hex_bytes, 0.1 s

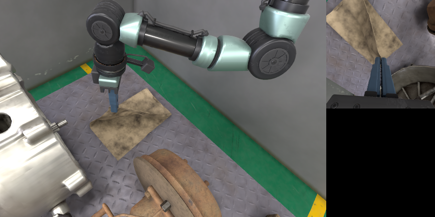R -67 459 286, 0 99 -10, -3 -10 -99, 2. Camera 600, 13 84 53, 99 -15 0

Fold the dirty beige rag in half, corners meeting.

80D85083C7FF7F5728FFF
